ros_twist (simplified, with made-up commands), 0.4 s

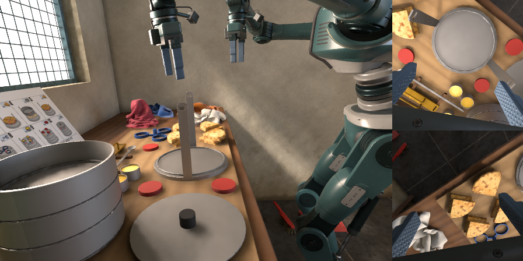R 414 47 316, 0 0 -100, 0 100 0, 110. L 508 384 289, -3 -11 -99, -68 73 -7, 110. Base. Camera 194 948 306, 40 -87 -28, -91 -40 -6

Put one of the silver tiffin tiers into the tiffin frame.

right_twist: {linear: {x: 0.000, y: 0.000, z: 0.000}, angular: {x: 0.00, y: 0.00, z: 0.00}}
right_gripper: {position: 0.110}
left_twist: {linear: {x: 0.028, y: 0.010, z: 0.041}, angular: {x: 0.22, y: -0.03, z: 0.08}}
left_gripper: {position: 0.110}
cmd_vel: {linear: {x: 0.000, y: 0.000}, angular: {z: 0.000}}
